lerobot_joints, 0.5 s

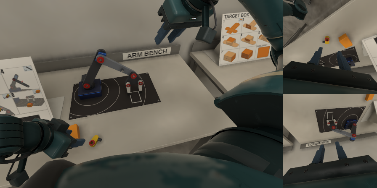R joints 68 74 -28 135 86 -103 60, 380 -300 345, 56 3 -83, 10 99 10, 36. L joints 97 37 -112 132 -118 56 40, 360 47 116, 26 -32 -91, 88 47 8, 48. Torso joints 414. Base. Head -32 48. Camera 96 -42 520, 57 -35 -74, -53 -85 0
{"right_j1.pos": 68.3, "right_j2.pos": 74.3, "right_j3.pos": -28.5, "right_j4.pos": 135.0, "right_j5.pos": 86.4, "right_j6.pos": -102.7, "right_j7.pos": 60.5, "right_grip.pos": 33, "left_j1.pos": 97.1, "left_j2.pos": 37.2, "left_j3.pos": -111.7, "left_j4.pos": 131.5, "left_j5.pos": -117.5, "left_j6.pos": 56.5, "left_j7.pos": 40.3, "left_grip.pos": 44, "t1.pos": 414.2, "forward.pos": 0.0, "left.pos": 0.0, "turn_left.pos": 0.0, "pan.pos": -31.9, "tilt.pos": 48.0}

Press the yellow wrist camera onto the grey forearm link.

{"right_j1.pos": 68.2, "right_j2.pos": 74.4, "right_j3.pos": -28.5, "right_j4.pos": 135.0, "right_j5.pos": 86.3, "right_j6.pos": -102.6, "right_j7.pos": 60.5, "right_grip.pos": 33, "left_j1.pos": 86.8, "left_j2.pos": 33.6, "left_j3.pos": -112.0, "left_j4.pos": 127.7, "left_j5.pos": -131.1, "left_j6.pos": 55.0, "left_j7.pos": 55.6, "left_grip.pos": 44, "t1.pos": 414.5, "forward.pos": 0.0, "left.pos": 0.0, "turn_left.pos": 0.0, "pan.pos": -31.8, "tilt.pos": 48.0}
